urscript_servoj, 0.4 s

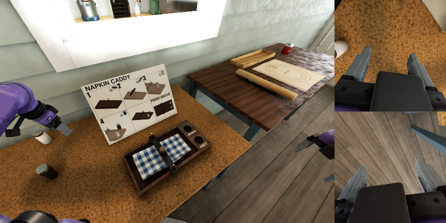R joints 170 15 -27 113 6 -60 -122, 401 -450 141, 0 1 -100, 91 41 1, 94. L joints 148 108 53 109 -50 -132 40, 391 528 127, 16 -3 -99, -22 -98 -1, 72. Torso joints 654. Base. Camera 131 14 573, 70 12 -70, 17 -99 0
servoj([2.9611, 0.2699, -0.4794, 1.9682, 0.0974, -1.0464, -2.1276]) # right
rq_move(1) # right
servoj([2.5884, 1.8921, 0.9328, 1.9061, -0.8723, -2.3028, 0.7044]) # left
rq_move(59) # left
set_torso([0.654])
set_base([0.000, 0.000, 0.0000])

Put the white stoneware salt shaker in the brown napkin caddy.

servoj([2.9599, 0.2699, -0.4793, 1.9688, 0.0964, -1.0441, -2.1278]) # right
servoj([2.6369, 1.8508, 0.9403, 1.4676, -1.0573, -2.1759, 0.4515]) # left
set_base([0.000, 0.000, 0.0001])
